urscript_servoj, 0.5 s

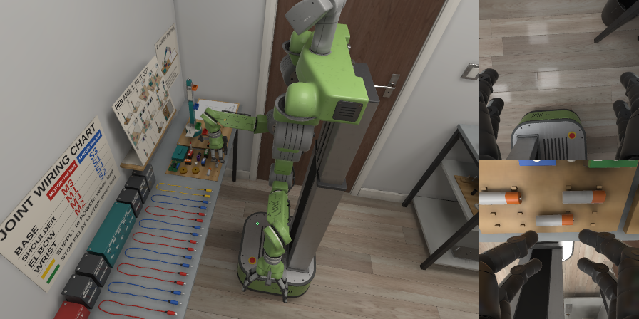R joints -12 -30 67 66 124 146 -136, 378 -123 47, -18 0 -98, 1 -100 0, 43, tips 18 -30 147, 18 29 147, -18 29 147, -18 -29 147. L joints 90 -32 16 121 149 103 -127, 88 491 22, 3 34 -94, 100 -9 0, 126, tips 18 74 147, 18 -74 147, -18 -74 147, -18 74 147. Torso joints 712. Base. Camera 157 902 1082, 8 -70 -71, -99 -16 4
servoj([-0.2153, -0.5316, 1.1641, 1.1457, 2.1591, 2.5456, -2.3708]) # right
rq_move(168) # right
set_thumb([0.018, -0.030, 0.147]) # right
set_index([0.018, 0.029, 0.147]) # right
set_middle([-0.018, 0.029, 0.147]) # right
set_ring([-0.018, -0.029, 0.147]) # right
servoj([1.5680, -0.5515, 0.2850, 2.1066, 2.6075, 1.7961, -2.2165]) # left
rq_move(0) # left
set_thumb([0.018, 0.074, 0.147]) # left
set_index([0.018, -0.074, 0.147]) # left
set_middle([-0.018, -0.074, 0.147]) # left
set_ring([-0.018, 0.074, 0.147]) # left
set_torso([0.712])
set_base([0.000, 0.000, 0.0000])

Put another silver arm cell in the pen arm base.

servoj([-0.2234, -0.5194, 1.1538, 1.1425, 2.1664, 2.5424, -2.3584]) # right
rq_move(142) # right
set_thumb([0.018, -0.036, 0.147]) # right
set_index([0.018, 0.036, 0.147]) # right
set_middle([-0.018, 0.036, 0.147]) # right
set_ring([-0.018, -0.036, 0.147]) # right
set_base([0.000, 0.000, 0.0001])
